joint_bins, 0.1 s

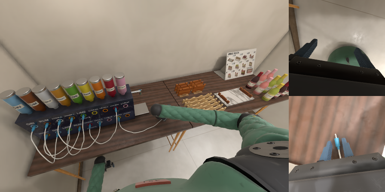R joints 29 51 -64 118 23 -102 125, 577 -321 829, 21 -45 -87, -91 -41 0, 30. L joints -12 5 -6 80 4 -67 6, 439 243 429, 0 0 -100, 0 -100 0, 110. Torso joints 849. Base. Camera 135 -25 1609, 66 -19 -72, -28 -96 0

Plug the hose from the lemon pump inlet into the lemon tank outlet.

128 128 128 127 127 128 128 69 128 128 128 128 128 128 128 255 128 128 128 128
